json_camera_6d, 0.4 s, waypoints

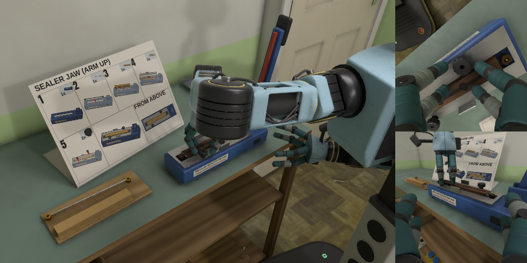R 234 37 1048, -98 -13 13, 18 -60 77, 112, tips 19 -66 131, 19 66 131, -19 66 131, -19 -66 131. L 17 41 1038, -4 79 61, -100 -2 -4, 33, tips 19 25 132, 19 -24 131, -19 -24 131, -19 23 131. Base. Camera 757, 4 -79 -62
{"right": {"position": [0.234, 0.037, 1.048], "rotation": [0.023, -0.786, -0.618, 0.185, -0.604, 0.775], "gripper": 0.112, "thumb": [0.019, -0.066, 0.131], "index": [0.019, 0.066, 0.131], "middle": [-0.019, 0.066, 0.131], "ring": [-0.019, -0.066, 0.131]}, "left": {"position": [0.017, 0.041, 1.038], "rotation": [0.017, 0.613, -0.790, -0.999, -0.018, -0.036], "gripper": 0.033, "thumb": [0.019, 0.025, 0.132], "index": [0.019, -0.024, 0.131], "middle": [-0.019, -0.024, 0.131], "ring": [-0.019, 0.023, 0.131]}, "base": [0.000, 0.000, 0.000]}

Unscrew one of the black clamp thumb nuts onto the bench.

{"right": {"position": [0.233, 0.037, 1.048], "rotation": [0.023, -0.785, -0.619, 0.185, -0.606, 0.774], "gripper": 0.112, "thumb": [0.019, -0.066, 0.131], "index": [0.019, 0.066, 0.131], "middle": [-0.019, 0.066, 0.131], "ring": [-0.019, -0.066, 0.131]}, "left": {"position": [0.031, 0.045, 1.034], "rotation": [-0.696, 0.417, -0.585, -0.717, -0.448, 0.534], "gripper": 0.033, "thumb": [0.019, 0.025, 0.132], "index": [0.019, -0.024, 0.131], "middle": [-0.019, -0.024, 0.131], "ring": [-0.019, 0.024, 0.131]}, "base": [0.000, 0.000, 0.000]}
